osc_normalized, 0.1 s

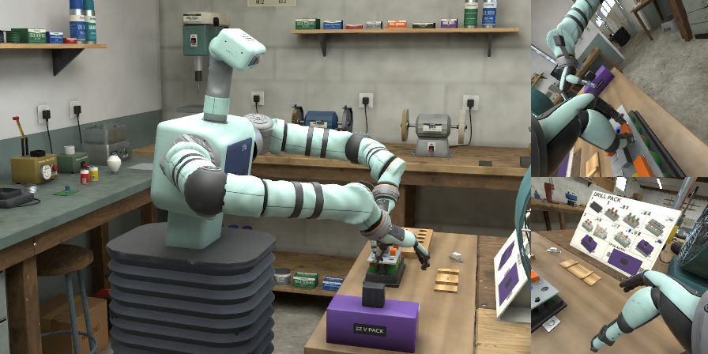R 559 -234 98, -9 50 -86, 99 17 0, 81, tips 13 -10 103, 18 89 104, 3 90 105. L 482 -57 74, 1 -5 -100, -2 100 -6, 8, tips 13 -24 104, 15 -52 106, 6 -38 52. Base. Camera 727 -1658 542, -31 93 -18, 95 31 0

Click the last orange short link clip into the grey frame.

[0.000, 0.000, 0.000, 0.000, 0.000, 0.000, -1.00, 0.000, 0.000, 0.000, 0.000, 0.000, 0.000, 0.000, 0.000, 0.000, 0.000, 0.000, -0.006, 0.000, 0.000, 0.000, 1.00, 0.000, 0.000, 0.000, 0.000, 0.000, 0.000, 0.000, 0.000, 0.000, 0.000, 0.000, 0.000]
